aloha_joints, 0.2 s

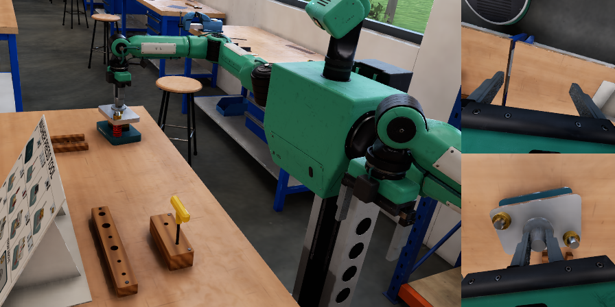R joints 71 98 -72 91 -87 90 168, 406 -713 1018, 0 0 -100, -9 100 0, 24. L joints 124 90 -90 132 -66 114 -133, 333 417 1172, 0 0 -100, 0 100 0, 110. Torso joints 650. Base. Camera 893 802 1592, -50 -75 -43, -85 51 11
[2.156, 1.563, -1.575, 2.296, -1.157, 1.992, -2.319, 1.00, 1.248, 1.707, -1.252, 1.581, -1.527, 1.566, 2.931, 0.22, 0.650, 0.000, 0.000, 0.000]

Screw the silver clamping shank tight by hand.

[2.156, 1.563, -1.575, 2.296, -1.157, 1.992, -2.319, 1.00, 1.247, 1.708, -1.252, 1.582, -1.526, 1.566, 2.930, 0.36, 0.650, 0.000, 0.000, 0.000]
